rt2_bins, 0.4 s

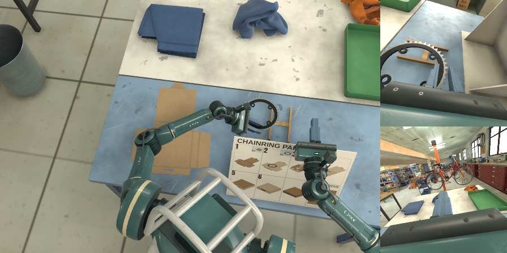R 485 -191 429, 96 28 3, 28 -96 0, 0. L 565 -30 77, 19 -81 -56, -97 -23 0, 22. Base. Camera -58 -65 1455, 35 20 -92, 39 -92 -5

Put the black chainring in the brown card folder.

0 128 128 128 128 128 128 254 126 137 131 128 128 128 254 128 128 128
